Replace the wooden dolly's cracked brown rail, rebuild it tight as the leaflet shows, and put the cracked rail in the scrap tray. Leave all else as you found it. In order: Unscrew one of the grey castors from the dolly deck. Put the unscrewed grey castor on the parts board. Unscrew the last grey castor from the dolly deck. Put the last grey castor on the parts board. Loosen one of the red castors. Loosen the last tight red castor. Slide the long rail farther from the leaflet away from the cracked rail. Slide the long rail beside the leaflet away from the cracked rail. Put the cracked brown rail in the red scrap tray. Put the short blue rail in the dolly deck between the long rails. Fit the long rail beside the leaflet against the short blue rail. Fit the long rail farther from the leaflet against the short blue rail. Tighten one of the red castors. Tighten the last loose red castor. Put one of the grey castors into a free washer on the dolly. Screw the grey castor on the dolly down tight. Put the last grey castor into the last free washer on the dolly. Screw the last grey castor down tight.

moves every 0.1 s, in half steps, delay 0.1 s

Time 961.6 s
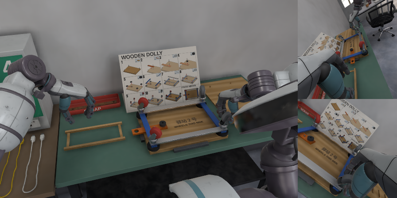C535 R578666451499600500467499594037t518529652i530586654m506588655e703605416 L431642424500600500417500444043t521473653i529410655m505411655e399626309

R500458500t503489501i500512500m500510500
R500454500t502493501m500507500e497476495
R500454500
R498468499
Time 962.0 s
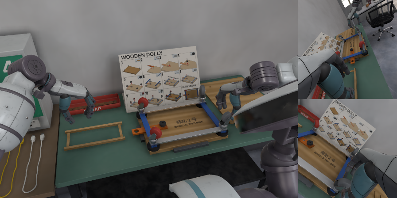C535 R578656451499600501467499594058t521519653i530597654m506597654e703601415 L431641424500600500417500444043t521473653i529410655m505411655e399625309

hold
hold
hold
R500480500t500499500m500501500 Lt500501500i500499500m500499500
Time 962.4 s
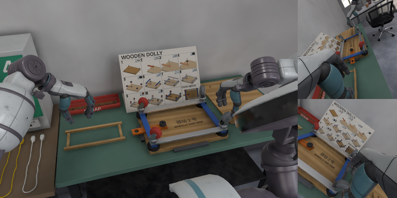C535 R577655451499600500467500594058t521519653i530597654m506597654e703600415 L431642424500600500417500444043t521473653i529410655m505411655e399625309

R500460500t500496500i500504501m500504500 Lt500505500i500495500m500495500
R505450497t500492500i500508501m500508500 Lt500508500i500492500m500492500
R510456495t500490500i500510500m500510500 Lt500511500i500490500m500489500
R522460490t500489500i500511500m500511500e512508487 Lt500512500i500489500m500489500
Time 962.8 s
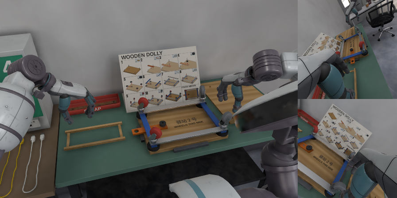C535 R578647450499600500467499594072t521512653i530604655m506605654e704598413 L431642424500600500417500444057t521480653i530403655m505403655e399625309

R529466486t501489500i500511500m500511500 Lt500512500i500489500m500489500
R535472482t501488500i500511500m500511500 Lt500512500i500489500m500489500
R537472482t500488500i500511500m500511500 Lt500511500i500489500m500489500
R538474480t500489500i499511500m500511500e525514472 Lt500511500i500489500m500489500
